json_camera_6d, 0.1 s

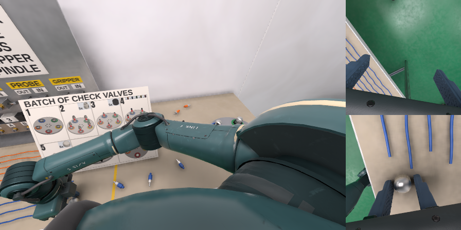R -335 292 441, 0 71 70, -30 -67 68, 36. L -467 294 81, 0 71 70, -51 61 -61, 110. Base. Head -34 45. Camera 532, 0 -71 -70
{"right": {"position": [-0.335, 0.292, 0.441], "rotation": [-0.955, 0.206, -0.212, -0.296, -0.673, 0.677], "gripper": 0.036}, "left": {"position": [-0.467, 0.294, 0.081], "rotation": [0.860, 0.359, -0.364, -0.511, 0.606, -0.610], "gripper": 0.110}, "base": [0.000, 0.000, 0.000], "head": [-0.599, 0.780]}

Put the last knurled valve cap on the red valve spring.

{"right": {"position": [-0.335, 0.291, 0.441], "rotation": [-0.955, 0.206, -0.212, -0.296, -0.674, 0.677], "gripper": 0.023}, "left": {"position": [-0.467, 0.294, 0.081], "rotation": [0.860, 0.359, -0.364, -0.511, 0.606, -0.610], "gripper": 0.110}, "base": [0.000, 0.000, 0.000], "head": [-0.598, 0.780]}
